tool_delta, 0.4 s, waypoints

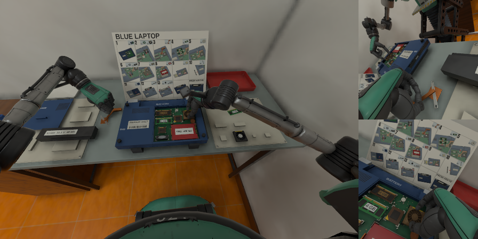R 48 413 348, -27 96 -3, -9 0 100, 18, tips 16 24 125, 16 67 127, 7 45 63, -10 42 56, -22 42 51. L -322 451 369, 8 100 -4, -89 9 44, 0, tips 18 -39 105, 19 -51 108, 7 -44 68, -10 -41 60, -22 -41 55. Base. Head -6 46. Camera 453, 1 80 60, 100 -1 0

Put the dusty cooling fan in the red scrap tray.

R503499490500500500485t501519495i502478493m500500499r500500500l500500500 L500500500t500499500i501502498m500500500r500500500l501500499 B500500500
